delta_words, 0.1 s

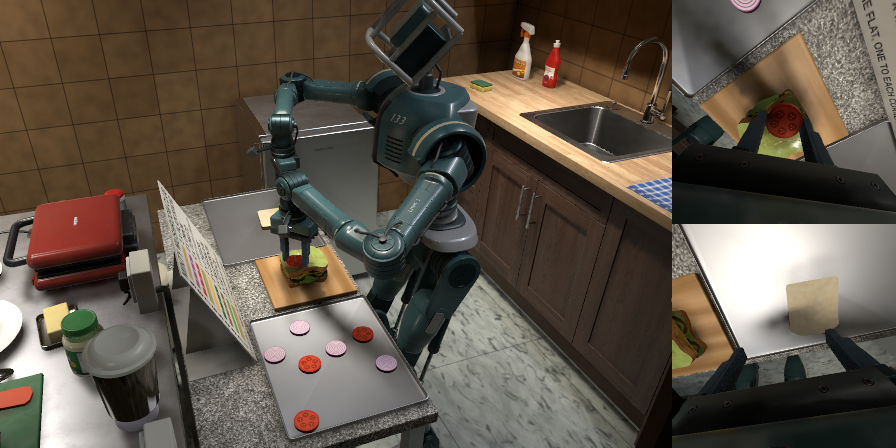R -150 783 1458, 0 100 0, -34 0 94, 110. L -103 824 1180, 0 100 0, -90 0 43, 46. Base. Camera 915, 0 52 85, 100 0 0

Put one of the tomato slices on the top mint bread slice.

R right 0 L right 1 down 14 away 1 close 1 B500500500
